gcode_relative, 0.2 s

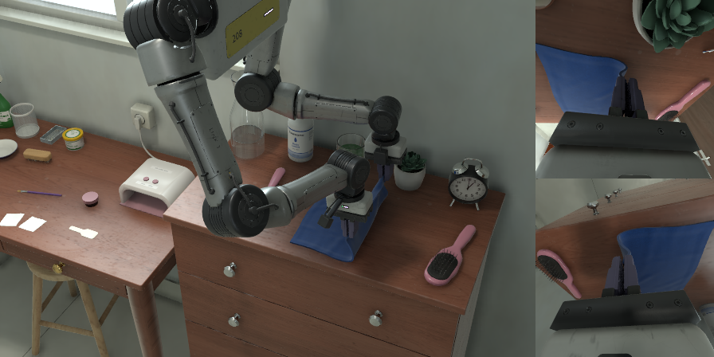R 325 13 1044, 8 1 -100, -99 -7 -8, 4. L 312 251 1044, 8 1 -100, 99 8 8, 5. Base. Camera 818 -1143 2173, -41 67 -62, 86 51 -3

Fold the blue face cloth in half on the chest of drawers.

T1 G91 G1 X-38.3 Y-3.0 Z0.8 A0.0 B-1.8 C0.0 S3.7
T2 G91 G1 X-34.8 Y-2.7 Z0.9 A0.0 B-1.8 C0.0 S4.1
